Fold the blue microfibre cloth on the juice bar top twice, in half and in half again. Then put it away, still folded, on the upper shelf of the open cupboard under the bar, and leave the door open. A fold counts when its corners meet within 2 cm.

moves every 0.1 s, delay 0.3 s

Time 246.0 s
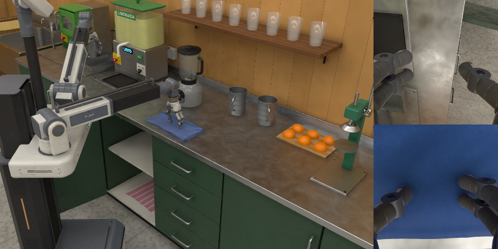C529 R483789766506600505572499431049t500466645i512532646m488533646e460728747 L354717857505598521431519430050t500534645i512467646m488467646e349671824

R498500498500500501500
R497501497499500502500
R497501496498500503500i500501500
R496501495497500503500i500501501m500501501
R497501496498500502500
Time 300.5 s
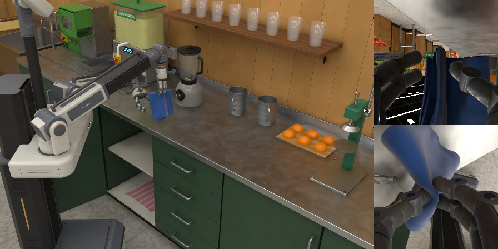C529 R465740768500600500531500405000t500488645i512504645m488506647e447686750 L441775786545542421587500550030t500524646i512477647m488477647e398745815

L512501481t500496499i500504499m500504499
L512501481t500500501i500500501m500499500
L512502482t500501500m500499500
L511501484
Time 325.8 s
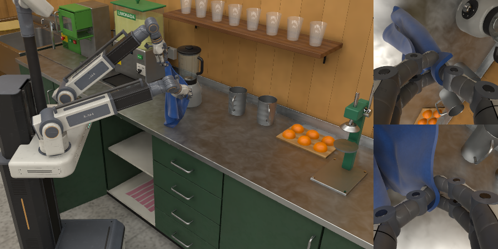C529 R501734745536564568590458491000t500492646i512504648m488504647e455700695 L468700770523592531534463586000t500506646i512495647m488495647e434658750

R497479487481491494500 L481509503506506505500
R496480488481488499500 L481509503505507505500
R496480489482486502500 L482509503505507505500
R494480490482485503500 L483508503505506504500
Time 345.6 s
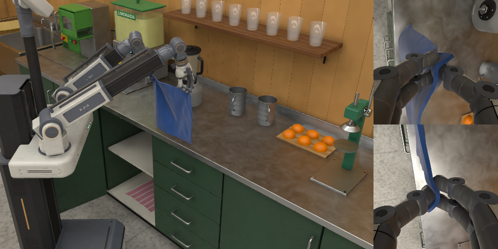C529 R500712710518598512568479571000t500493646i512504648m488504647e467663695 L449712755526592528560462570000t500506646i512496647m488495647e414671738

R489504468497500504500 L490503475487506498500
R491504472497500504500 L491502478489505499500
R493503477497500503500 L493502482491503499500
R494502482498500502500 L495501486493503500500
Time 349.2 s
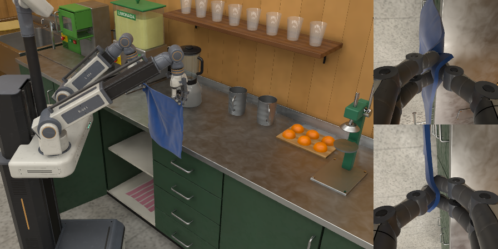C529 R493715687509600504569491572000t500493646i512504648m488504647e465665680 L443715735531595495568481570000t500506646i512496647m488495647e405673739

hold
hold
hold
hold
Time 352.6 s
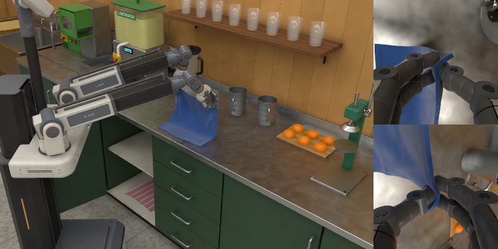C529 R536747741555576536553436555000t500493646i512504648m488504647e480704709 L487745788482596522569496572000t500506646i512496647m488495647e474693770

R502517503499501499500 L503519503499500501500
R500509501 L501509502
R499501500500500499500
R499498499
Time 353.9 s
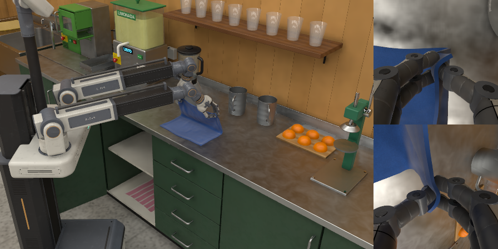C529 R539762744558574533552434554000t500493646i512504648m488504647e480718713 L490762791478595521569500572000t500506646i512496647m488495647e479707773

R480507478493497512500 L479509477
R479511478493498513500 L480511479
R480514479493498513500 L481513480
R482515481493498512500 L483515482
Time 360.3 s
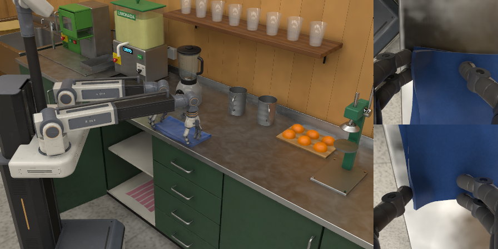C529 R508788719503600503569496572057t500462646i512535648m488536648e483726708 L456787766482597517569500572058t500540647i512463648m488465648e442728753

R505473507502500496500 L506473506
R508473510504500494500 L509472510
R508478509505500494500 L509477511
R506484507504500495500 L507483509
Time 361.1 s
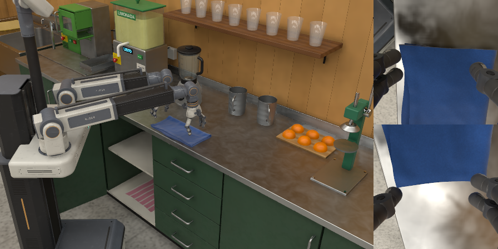C529 R513773724512599509568485572075t500454645i512546647m488545647e481714709 L461772771482597516569500572075t500547646i512455647m488455647e447716757

R493496502499493500500t500505500i500496500m500496500 L495495505500500498500t500504500i500495500m500495500
R487492504498486500500t500512500i500488500m500488500 L491492513499499496500t500513500i500487500m500487500
R482489505498480500500i500488500 L486488523498497494500t500521500i500479500m500482500
R480489506497477500500t500504500i500497500m500498500 L482486530497495492500t500522500i500477499m500479500
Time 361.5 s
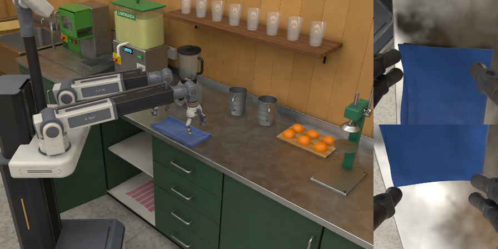C529 R513773724512599510568484572075t500454645i512546647m488545647e481714709 L461772771483597516569500572075t500547646i512455647m488455647e448716757

R480489507497475500500t500511499i500492499m500492499 L478485534496494491500t500516499i500484499m500485500
R480488507497475501500t500502500i500498500m500498500 L474487537495493491500t500508500i500490499m500491500
R480488506497476501500t500510499i500491499m500490499 L470489540493491491500t500504500i500496500m500494500
R479488506498476500500t500497500i500500501m500500501 L465492543491489491500
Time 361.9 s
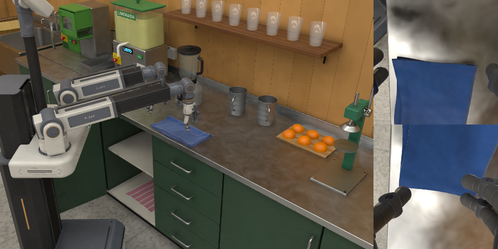C529 R505769727509599509538488592055t500464645i512536647m488536647e476710711 L454767783493599511564496577123t500571646i512430647m488432647e435711770

R479488506498475500500i500501500m500501500 L459493546489488491500
R479489507497475501500 L453494548487486492500
R480489507497476501500 L451496545487486492500
R480488506497476500500 L451497541488486492500
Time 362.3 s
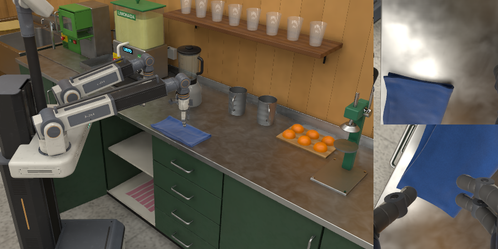C529 R496764730505600508503492600046t500468645i512532647m488531647e470706714 L440764801506600498551499586126t500575646i512426647m488426647e416708790

R480488506497476500500 L451500535488486491500
R480489506497476500500 L450503531488486490500
R480489506497476501500 L448506528488485489500
R481489506498476501500 L446508526488484489500
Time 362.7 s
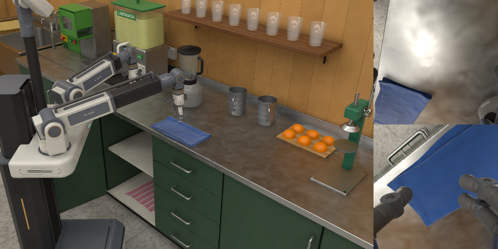C529 R488760733502600505468496595050t500466645i512533646m488533647e464703718 L420763819521596481533511594126t500575646i512426647m488426647e393709811

R483490505498479501500 L449510523488485489500
R486492504498483500500 L456509519488487490500
R490494503498488500500 L467507513491491492500
R493495501499492500500 L478505508494494495500
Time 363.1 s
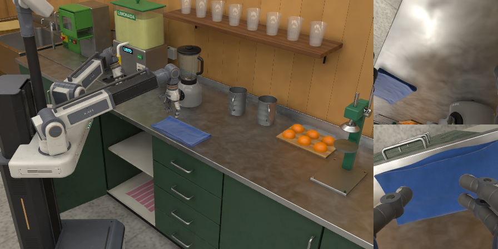C529 R480756736500600501438499578050t500466645i512533646m488533647e458699722 L399767830542586471515525596126t500575646i512426647m488426647e366717824

L489502503497497498500
L496499501
hold
L500499499
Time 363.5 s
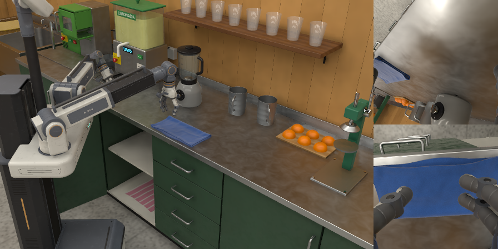C529 R477754737500600500428501570050t500466645i512533646m488533647e456698723 L389769834552579467508534594126t500575646i512426647m488426647e355722829

R499499499
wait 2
L500499498
hold
L500499499
hold
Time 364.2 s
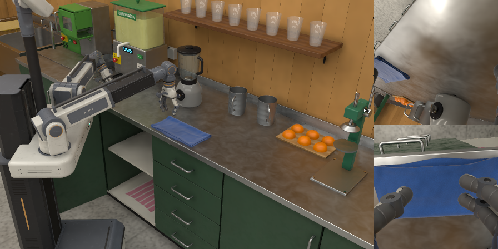C529 R477754737500600500428500570050t500466645i512533646m488533647e455698724 L389769834552579467508534594126t500575646i512426647m488426647e354722829

hold
R505511505501499500500
R511524511
R516534516
R518537519501500499500
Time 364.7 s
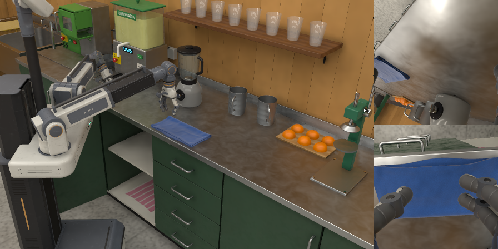C529 R478756738500600500428500569050t500466645i512533646m488533647e456699724 L389769834552579467508534594126t500575646i512426647m488426647e354722829

R518538520502499499500
R516536518502499499500
R514531514502500499500
R510525510
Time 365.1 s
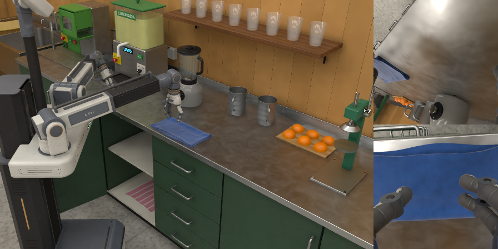C529 R485772746500600501427499569050t500466645i512533646m488533647e463712731 L389769834552579467508534594126t500575646i512426647m488426647e354722829

R506518507
R503513504
R502510501
R501511500
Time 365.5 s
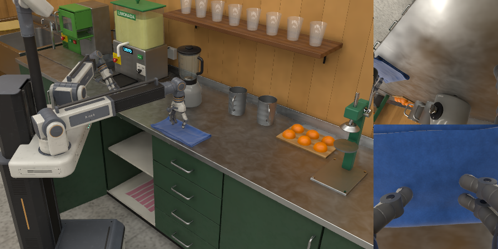C529 R490783751501600503427499569050t500466645i512533646m488533647e468722735 L389769834552579467508534594126t500575646i512426647m488426647e354722829

R500511499
R499509499
R499505499
hold
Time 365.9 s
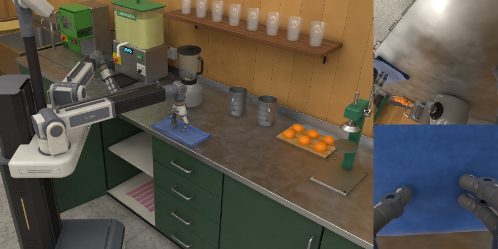C529 R490788752501600503427499569050t500466645i512533646m488533647e468726736 L389769834552579467508534594126t500575646i512426647m488426647e354722829

Rt500500501
hold
Rt500504500i500496500m500496500
Rt500505500m500495500
R500501499t500505500i500495500
Rt500505500i500495500m500495500
Rt500505500m500495500
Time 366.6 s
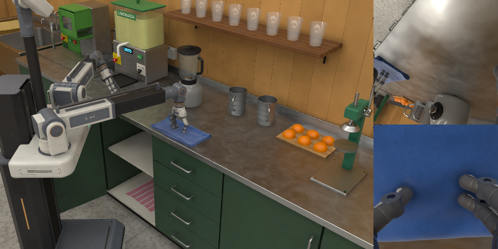C529 R490790752501600503427499569048t500467645i512532646m488532647e468728736 L389769834552579467508534594126t500575646i512426647m488426647e354722829

Rt500505500i500496500m500495500
Rt500505500i500496500m500495500
Rt500505500i500496500m500495500
Rt500505500i500496500m500495500
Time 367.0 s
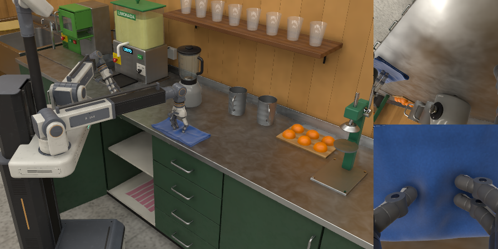C529 R490790752501600503427499569038t500472645i512528646m488526647e468728736 L389769834552579467508534594126t500575646i512426647m488426647e354722829

Rt500505500i500496500m500495500
Rt500505500i500496500m500495500
Rt500505500i500496500m500495500
Rt500505500i500496500m500495500
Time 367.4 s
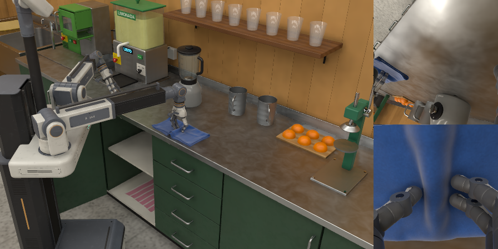C529 R490790752501600503427499569028t500477645i512523646m488522647e468728736 L389769834552579467508534594126t500575646i512426647m488426647e354722829

Rt500505500i500496501m500495500
Rt500505500i500496501m500495500
Rt500505500i500496500m500495500
Rt500505500i500495500m500494500
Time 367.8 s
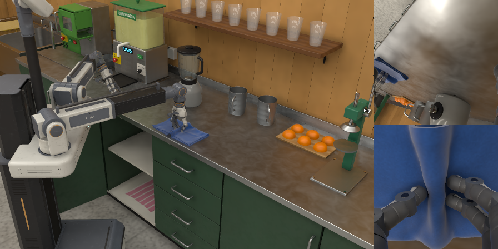C529 R490790752501600503427499569019t500482645i512519646m488518647e468728736 L389769834552579467508534594126t500575646i512426647m488426647e354722829

Rt500505500i500495500m500494500
Rt500506500i500495500m500494500
Rt500501499i500494500m500493499
Ri500494500m500492499
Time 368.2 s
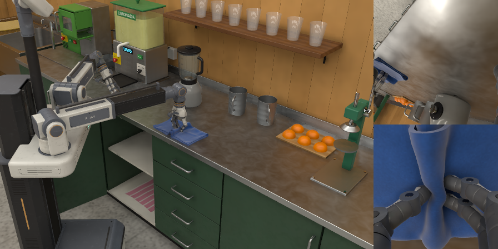C529 R490790752501600503427499569010t500486646i512515647m488513647e468728736 L389769834552579467508534594126t500575646i512426647m488426647e354722829

Ri500493500m500497499
R500499499i500493499
R499486498t500502499i500492499
R498471496i500492499
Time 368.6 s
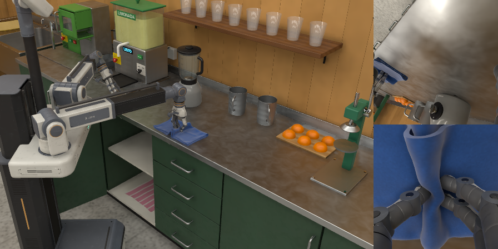C529 R490790752501600503427499569008t500485646i512511648m488510648e468728736 L389769834552579467508534594126t500575646i512426647m488426647e354722829

R497458496i500492499m500498499
R496454496t500506498i500494498m500495498
R492454497500499500500t500515494i500489494m500488495
R487455497500497500500t500523489i500483490m500482492
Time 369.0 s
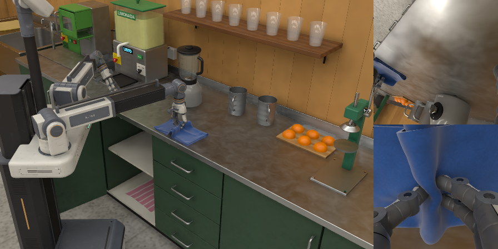C529 R490780751501600503427499569008t500483647i512507648m488510648e467719735 L389769834552579467508534594126t500575646i512426647m488426647e354722829

R478456499499490500500t500525487i500481489m500481491
R469458501498482500500i500481490
R460463504498478501500t500524488
R455469505498477501500m500484492
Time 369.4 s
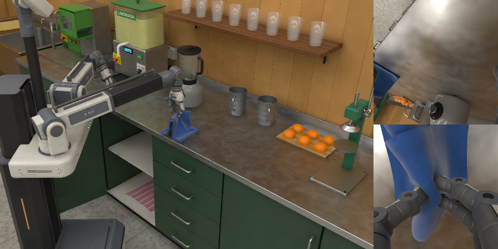C529 R484761750501600503423499564004t500485646i512506647m488507646e463703734 L389769834552579467508534594126t500575646i512426647m488426647e354722829

R451480506499475500500
R448489507499473500500
R446496508499473500500
R446499509500473500500
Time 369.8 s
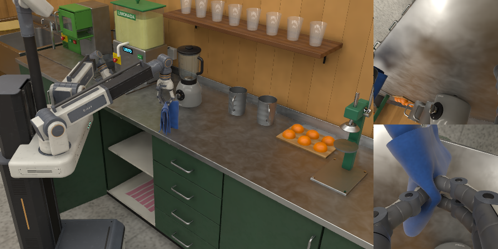C529 R466748753501600501406500534003t500486645i512506647m488506646e446693736 L389769834552579467508534594126t500575646i512426647m488426647e354722829

R446501509500473501500
R446501509500473501500
R446502510500474500500
R447503511500474500500
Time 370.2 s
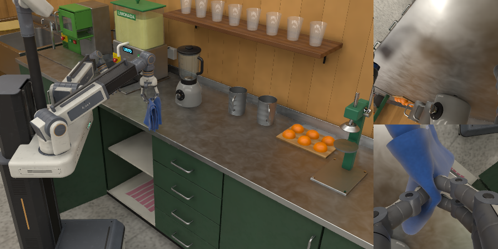C529 R446748756501600500400501500003t500486645i512506647m488506646e431693738 L389769834552579467508534594126t500575646i512426647m488426647e354722829

R449507513500476501500
R451510516500478501500
R455512516500480501500
R460511515500483500500
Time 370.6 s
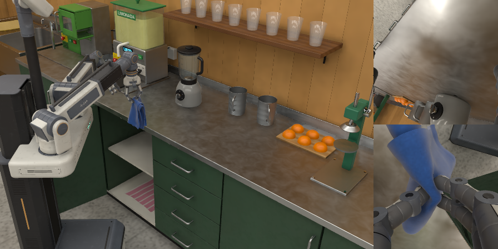C529 R420750762501600500409501459003t500486645i512506647m488506646e406695742 L389769834552579467508534594126t500575646i512426647m488426647e354722829

R470509511501487500500
R479506507501491501500
R489503503
R497500500500499500500
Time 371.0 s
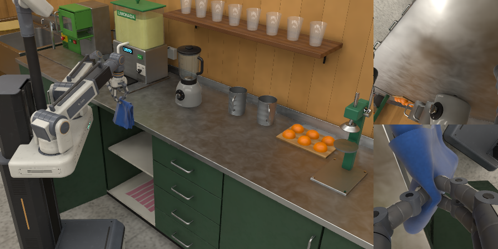C529 R405754768501600500421501439003t500486645i512506647m488506646e394699746 L389769834552579467508534594126t500575646i512426647m488426647e354722829

hold
R500498499
hold
hold
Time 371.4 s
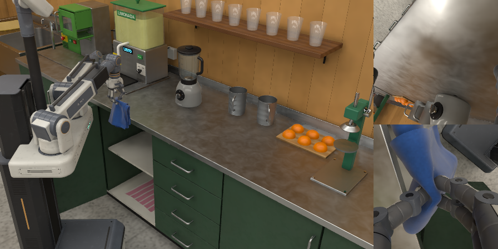C529 R401756770500600500425500434003t500486645i512506647m488506646e390701747 L389769834552579467508534594126t500575646i512426647m488426647e354722829

hold
hold
hold
hold
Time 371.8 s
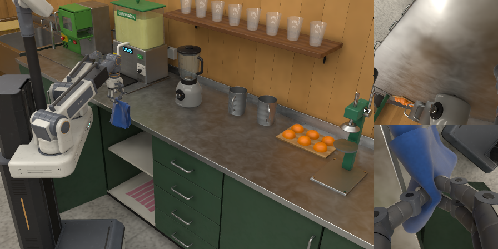C529 R401756770500600500425500434003t500486645i512506647m488506646e390701747 L389769834552579467508534594126t500575646i512426647m488426647e354722829

hold
hold
hold
hold
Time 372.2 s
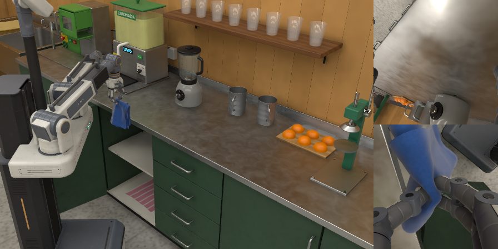C529 R401756770500600500425500434003t500486645i512506647m488506646e390701747 L389769834552579467508534594126t500575646i512426647m488426647e354722829

hold
R500515499501499499500
R500531499502499499500
R500540500503500498500
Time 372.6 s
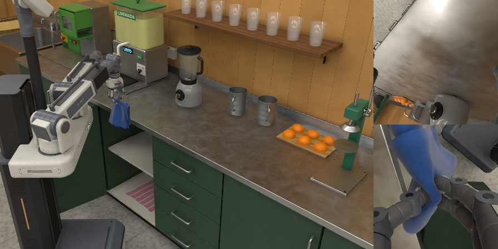C529 R401756770500600500425500434003t500486645i512506647m488506646e390701747 L389769834552579467508534594126t500575646i512426647m488426647e354722829

R502541501503500497500
R507538506505500495500
R513531512507500494500
R519519519510500491500
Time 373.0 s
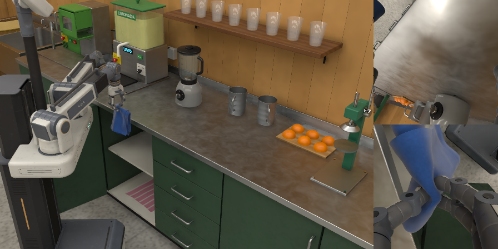C529 R401769770503600503425504434003t500486645i512506647m488506646e389710746 L389769834552579467508534594126t500575646i512426647m488426647e354722829

R524510523511500489500
R527505525512500488500
R528503526512500489500
R527501526511500490500
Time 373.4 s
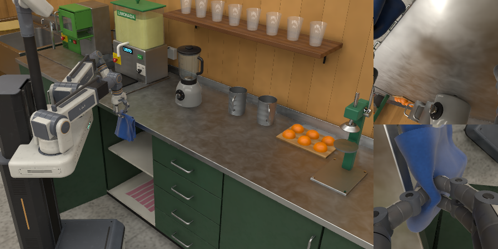C529 R408781777513598514426519435003t500486645i512506647m488506646e389721745 L389769834552579467508534594126t500575646i512426647m488426647e354722829

R526501525510500490500
R526501524508500493500
R525500524505500495500
R525500525504500496500
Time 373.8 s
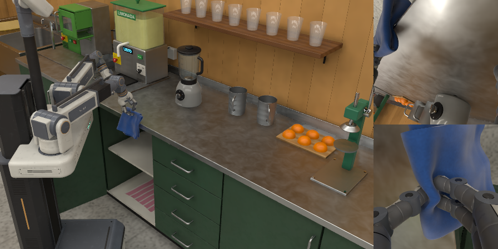C529 R420783789527592528430539440003t500486646i512505647m488505646e391726748 L389769834552579467508534594126t500575646i512426647m488426647e354722829

R525500525504500497500
R525499525503500497500
R525499525503500497500
R524500524504500497500
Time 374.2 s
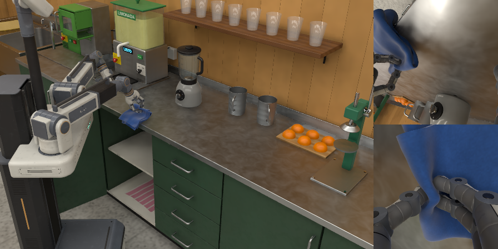C529 R431784800533588535433548443003t500485646i512505646m488505646e397729755 L389769834552579467508534594126t500575646i512426647m488426647e354722829

R523500523504500497500
R519499519503500497500
R514499514
R508499507501500498500
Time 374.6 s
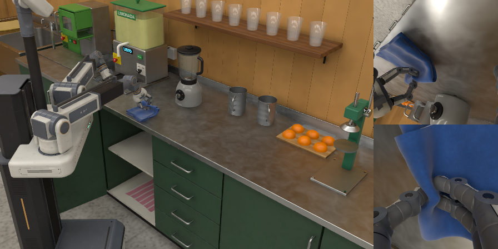C529 R442784812537584539435553445003t500485646i512505646m488505646e408731766 L389769834552579467508534594126t500575646i512426647m488426647e354722829

R503498502501500499500
R499498499
hold
hold
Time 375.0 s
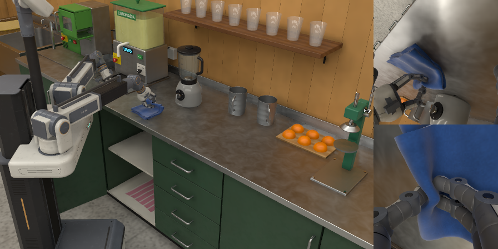C529 R447784817538583540437555446003t500485646i512505646m488505646e411732770 L389769834552579467508534594126t500575646i512426647m488426647e354722829

R500500499497500502500
R501501500494500505500
R502501501492500507500
R502502500491500508500
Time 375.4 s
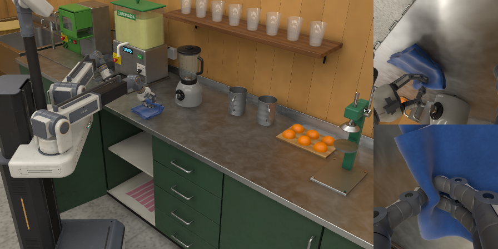C529 R446784816538583540436555446003t500485646i512505646m488505646e410732769 L389769834552579467508534594126t500575646i512426647m488426647e354722829

R502502500491500508500
R501501500492500507500
R500501500494500505500
R500500499496500503500
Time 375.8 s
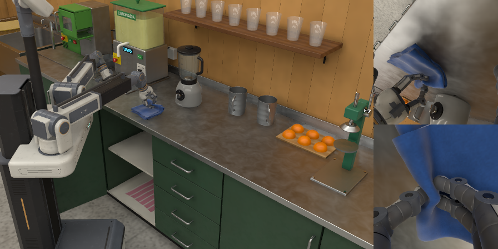C529 R447786817528592528431539440003t500486646i512505647m488505646e417729777 L389769834552579467508534594126t500575646i512426647m488426647e354722829

R500500499498500502500
hold
hold
hold
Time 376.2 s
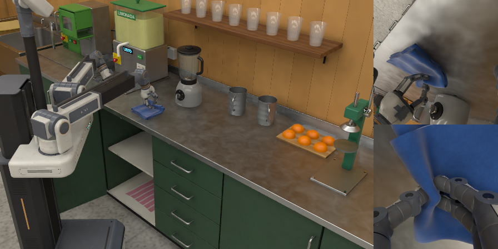C529 R447787817523595522428531438003t500486646i512505647m488506646e420728781 L389769834552579467508534594126t500575646i512426647m488426647e354722829

R494486493499501501500 L497493501502499501500t500492500i500509500m500509500
R488473487498502503500 L494486504505499502500t500488500i500512500m500512500
R484463483497502504500 L489476507509498503500i500511499
R483460482496502505500 L485469510512497505500t500491499i500510499m500509499
R482458482496502505500 L482464512514496506500t500494499i500511499m500510499
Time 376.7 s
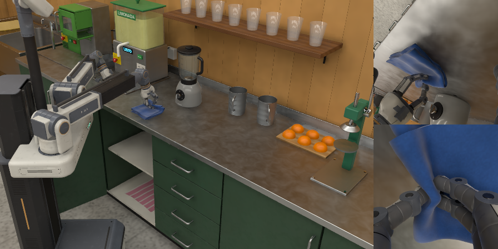C529 R446783815522595521427530438003t500486646i512505647m488506646e419723780 L389768835551580469506532594123t500571646i512431647m488431648e353720829

R482459481496502505500 L480462513514496506500t500494499i500512500m500510499
R481461480496502505500 L480462513513495506500t500494500i500513501m500511500
R480464478496502505500 L480464513512495506500t500493500i500513500m500512500
R474472472496502505500 L480466513510495506500t500492500i500512500m500513500
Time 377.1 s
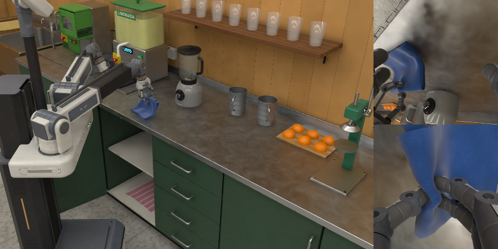C529 R438767808516598515424522439003t500486645i512505647m488506646e415708776 L382755840546588487500515599098t500559646i512445646m488444647e350705824

R468483466496501505500 L479467512508495505500t500492500i500512500m500512500
R463494462496500504500 L477466512508493506500t500492500i500505500m500505500
R461502461496500504500 L475466513507492506500t500491500i500505500m500505500
R461505461496500504500 L474466513507492506500t500491500m500504500
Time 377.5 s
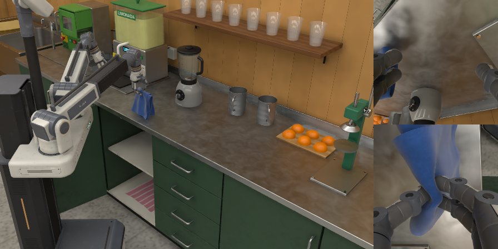C529 R428754797509599510421513440002t500486645i512505647m488506646e409698768 L373740847539592504493498600076t500551645i512459646m488457646e347692821

R463505462496500504500 L475468513506491506500t500491500m500504500
R467505466496500503500 L478471511505491505500t500498500i500503500m500503500
R472504471497500503500 L481475510505493504500t500491499i500509499m500509499
R479502478 L486481507504495503500t500498500i500502500m500502500
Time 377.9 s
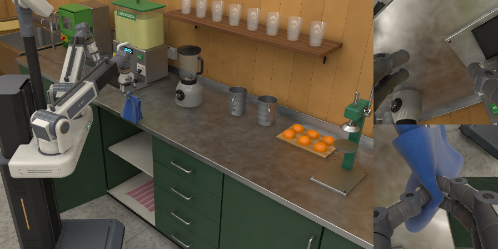C529 R412755781504600504420506440002t500486645i512506647m488506646e396700754 L362726853529594518482487598060t500541645i512465647m488463647e343680820

R486501485498500502500 L491488503502496502500t500489498i500506499m500507499
R493500492 L496494501t500501500i500496500m500497500
hold
Lt500504501i500495501
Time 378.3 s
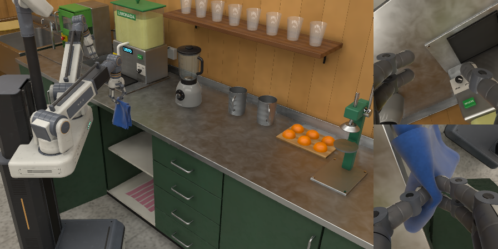C529 R401757770501600501420502440002t500486645i512506647m488506646e389701746 L355717857522594526473480594048t500535645i512470646m488469646e341673821

hold
L500498498
hold
hold
